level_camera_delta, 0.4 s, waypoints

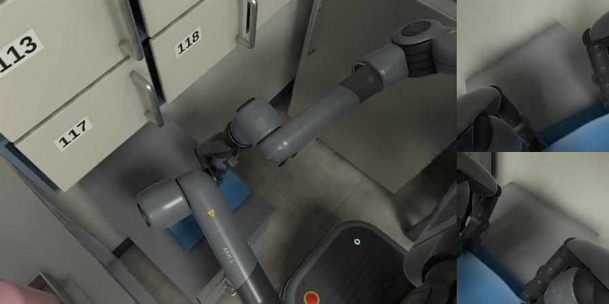R -35 845 354, 6 93 -37, -83 25 49, 0, tips 16 37 125, 24 52 125, 6 53 125, -13 48 121. L -116 843 271, 31 94 -11, 71 -31 -64, 0, tips 16 -34 125, 24 -49 124, 6 -51 125, -13 -48 121. Camera 1516, -1 90 44, 100 1 0

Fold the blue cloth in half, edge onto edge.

R485514514486504478500t501506498i499495499m500499499r500500500 L486516514487506480500t501489497i499503499m500503499r500500500
